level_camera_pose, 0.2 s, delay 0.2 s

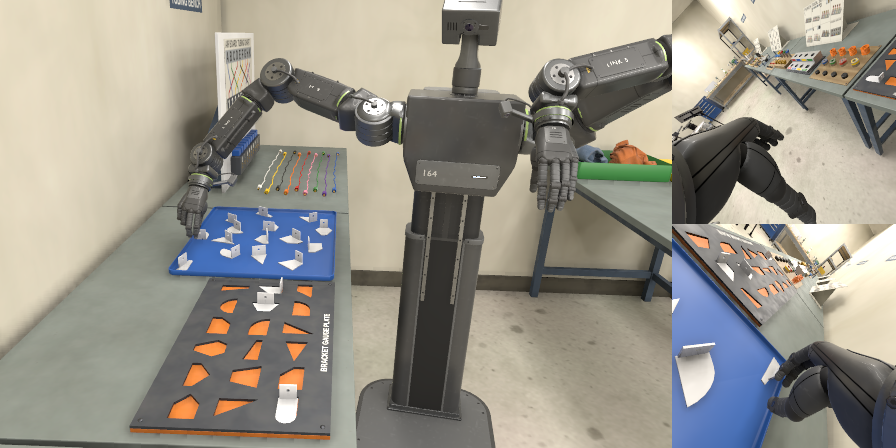R -351 499 1234, -14 99 -4, -4 -4 -100, 20, tips 13 23 104, 20 56 105, 5 56 105, -8 34 56, -18 33 50. L 357 247 830, 0 100 0, 18 0 98, 81, tips 13 10 103, 18 -89 104, 3 -90 105, -11 -90 102, -24 -88 86. Base. Camera 571, 1 35 94, 100 -4 0
R412625559486599496496496400020t500500500i500500500m500500500r500500500l500500500 L589562458500600500518500598081t500500500i500500500m500500500r500500500l500500500 B500500500

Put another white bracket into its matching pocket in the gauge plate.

R408625584475597500494498400020m500499500l501501500
